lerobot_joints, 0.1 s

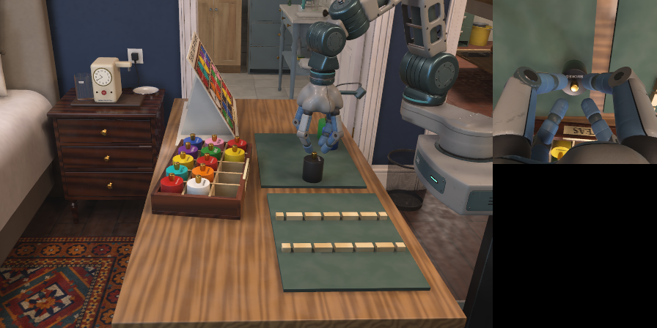R joints 64 -88 13 114 0 53 -20, 446 -11 108, 0 0 -100, 72 70 0, 35, tips 0 -27 157, 27 0 157, 0 27 157, -27 0 157. Torso joints 593. Base. Camera 684 1111 585, -5 -90 -43, -100 4 2
{"j1.pos": 63.8, "j2.pos": -87.6, "j3.pos": 12.5, "j4.pos": 114.4, "j5.pos": 0.0, "j6.pos": 53.2, "j7.pos": -20.4, "grip.pos": 22, "thumb_x.pos": 0.0, "thumb_y.pos": -26.9, "thumb_z.pos": 157.3, "index_x.pos": 26.7, "index_y.pos": 0.0, "index_z.pos": 157.3, "middle_x.pos": 0.0, "middle_y.pos": 26.9, "middle_z.pos": 157.3, "ring_x.pos": -27.2, "ring_y.pos": 0.0, "ring_z.pos": 157.1, "t1.pos": 592.9, "forward.pos": 0.0, "left.pos": 0.0, "turn_left.pos": 0.0}

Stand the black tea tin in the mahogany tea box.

{"j1.pos": 63.7, "j2.pos": -87.4, "j3.pos": 13.1, "j4.pos": 114.5, "j5.pos": 0.0, "j6.pos": 52.5, "j7.pos": -21.0, "grip.pos": 21, "thumb_x.pos": 0.0, "thumb_y.pos": -26.0, "thumb_z.pos": 156.8, "index_x.pos": 27.1, "index_y.pos": 0.0, "index_z.pos": 157.5, "middle_x.pos": 0.0, "middle_y.pos": 26.6, "middle_z.pos": 156.8, "ring_x.pos": -26.7, "ring_y.pos": 0.0, "ring_z.pos": 157.1, "t1.pos": 592.9, "forward.pos": 0.0, "left.pos": 0.0, "turn_left.pos": 0.0}
